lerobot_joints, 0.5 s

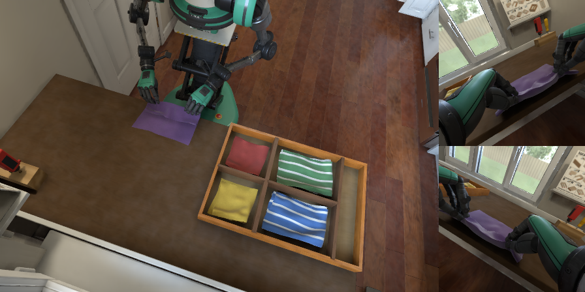R joints -6 30 -20 132 7 -39 32, 447 -78 778, 36 38 -86, 89 15 44, 0, tips 15 40 126, 22 51 126, 4 49 126, -12 47 121, -28 49 109. L joints -10 20 -17 133 11 -41 21, 443 72 781, 36 -38 -85, -89 14 -44, 0, tips 15 -38 125, 21 -51 126, 4 -51 126, -12 -47 121, -28 -49 109. Torso joints 189. Base. Camera 1098 355 1764, -47 -8 -88, -30 95 7
{"right_j1.pos": -6.0, "right_j2.pos": 29.7, "right_j3.pos": -20.1, "right_j4.pos": 132.1, "right_j5.pos": 7.4, "right_j6.pos": -39.2, "right_j7.pos": 32.2, "right_grip.pos": 0, "right_thumb_x.pos": 15.4, "right_thumb_y.pos": 39.6, "right_thumb_z.pos": 125.9, "right_index_x.pos": 22.2, "right_index_y.pos": 50.9, "right_index_z.pos": 125.9, "right_middle_x.pos": 3.6, "right_middle_y.pos": 48.7, "right_middle_z.pos": 126.3, "right_ring_x.pos": -12.1, "right_ring_y.pos": 46.8, "right_ring_z.pos": 121.5, "right_little_x.pos": -27.9, "right_little_y.pos": 49.4, "right_little_z.pos": 109.3, "left_j1.pos": -9.6, "left_j2.pos": 20.5, "left_j3.pos": -16.6, "left_j4.pos": 132.8, "left_j5.pos": 10.6, "left_j6.pos": -40.8, "left_j7.pos": 20.5, "left_grip.pos": 0, "left_thumb_x.pos": 14.9, "left_thumb_y.pos": -37.5, "left_thumb_z.pos": 125.4, "left_index_x.pos": 21.4, "left_index_y.pos": -51.2, "left_index_z.pos": 125.9, "left_middle_x.pos": 4.0, "left_middle_y.pos": -50.9, "left_middle_z.pos": 125.7, "left_ring_x.pos": -12.2, "left_ring_y.pos": -46.8, "left_ring_z.pos": 121.2, "left_little_x.pos": -27.6, "left_little_y.pos": -48.9, "left_little_z.pos": 109.0, "t1.pos": 189.4, "forward.pos": 0.0, "left.pos": 0.0, "turn_left.pos": 0.0}

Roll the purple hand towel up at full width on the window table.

{"right_j1.pos": 7.2, "right_j2.pos": 31.0, "right_j3.pos": -21.7, "right_j4.pos": 129.4, "right_j5.pos": 19.5, "right_j6.pos": -55.6, "right_j7.pos": 34.2, "right_grip.pos": 0, "right_thumb_x.pos": 16.3, "right_thumb_y.pos": 57.6, "right_thumb_z.pos": 119.9, "right_index_x.pos": 20.4, "right_index_y.pos": 40.8, "right_index_z.pos": 122.4, "right_middle_x.pos": 4.6, "right_middle_y.pos": 43.5, "right_middle_z.pos": 123.9, "right_ring_x.pos": -12.1, "right_ring_y.pos": 46.8, "right_ring_z.pos": 121.5, "right_little_x.pos": -27.8, "right_little_y.pos": 50.2, "right_little_z.pos": 109.3, "left_j1.pos": 2.7, "left_j2.pos": 19.8, "left_j3.pos": -16.5, "left_j4.pos": 130.1, "left_j5.pos": 18.6, "left_j6.pos": -58.8, "left_j7.pos": 22.8, "left_grip.pos": 0, "left_thumb_x.pos": 15.9, "left_thumb_y.pos": -54.1, "left_thumb_z.pos": 119.7, "left_index_x.pos": 20.3, "left_index_y.pos": -42.3, "left_index_z.pos": 122.9, "left_middle_x.pos": 4.4, "left_middle_y.pos": -46.0, "left_middle_z.pos": 123.2, "left_ring_x.pos": -12.1, "left_ring_y.pos": -47.5, "left_ring_z.pos": 122.0, "left_little_x.pos": -27.6, "left_little_y.pos": -49.6, "left_little_z.pos": 109.0, "t1.pos": 189.5, "forward.pos": 0.1, "left.pos": 0.0, "turn_left.pos": 0.0}
